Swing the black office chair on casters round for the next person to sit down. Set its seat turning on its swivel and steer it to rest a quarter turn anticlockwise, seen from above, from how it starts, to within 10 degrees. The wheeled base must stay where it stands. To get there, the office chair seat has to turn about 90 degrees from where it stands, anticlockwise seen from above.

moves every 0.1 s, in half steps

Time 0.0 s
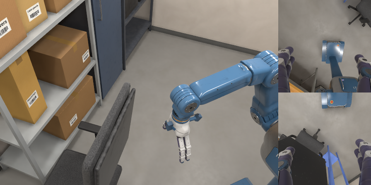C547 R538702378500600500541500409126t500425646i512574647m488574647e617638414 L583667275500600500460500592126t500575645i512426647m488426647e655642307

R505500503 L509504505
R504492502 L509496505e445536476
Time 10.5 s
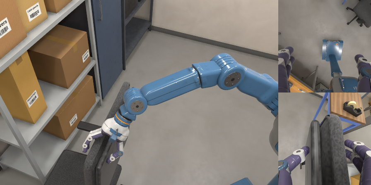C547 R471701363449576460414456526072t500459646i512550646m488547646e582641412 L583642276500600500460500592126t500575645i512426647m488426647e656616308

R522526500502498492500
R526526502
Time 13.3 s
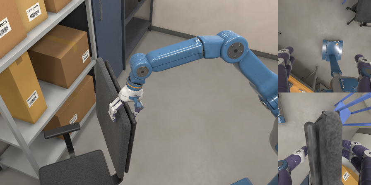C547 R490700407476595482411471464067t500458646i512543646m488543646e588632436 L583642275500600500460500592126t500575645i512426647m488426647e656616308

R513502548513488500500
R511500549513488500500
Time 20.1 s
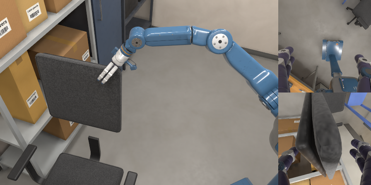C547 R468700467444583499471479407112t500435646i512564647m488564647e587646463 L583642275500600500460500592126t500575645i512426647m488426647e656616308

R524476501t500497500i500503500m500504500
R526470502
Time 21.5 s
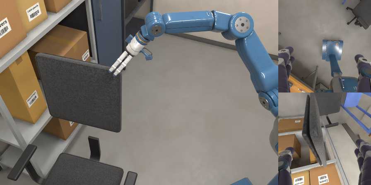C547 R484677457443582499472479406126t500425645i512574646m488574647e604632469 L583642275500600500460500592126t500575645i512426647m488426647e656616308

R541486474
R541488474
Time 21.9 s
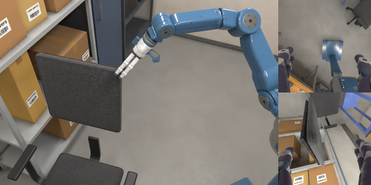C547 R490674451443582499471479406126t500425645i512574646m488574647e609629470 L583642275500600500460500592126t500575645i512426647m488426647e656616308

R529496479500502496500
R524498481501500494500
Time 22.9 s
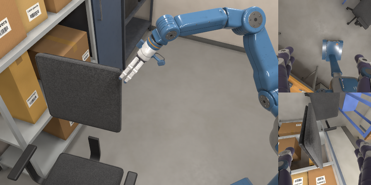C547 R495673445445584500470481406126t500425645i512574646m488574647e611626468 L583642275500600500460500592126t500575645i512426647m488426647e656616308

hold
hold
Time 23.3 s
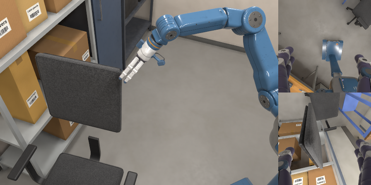C547 R495673445445584500470481406126t500425645i512574646m488574647e611626468 L583642275500600500460500592126t500575645i512426647m488426647e656616308

hold
hold
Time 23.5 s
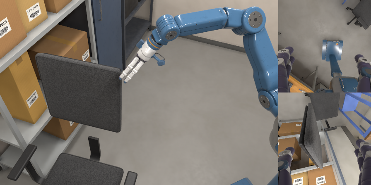C547 R495673445445584500470481406126t500425645i512574646m488574647e611626468 L583642275500600500460500592126t500575645i512426647m488426647e656616308

done
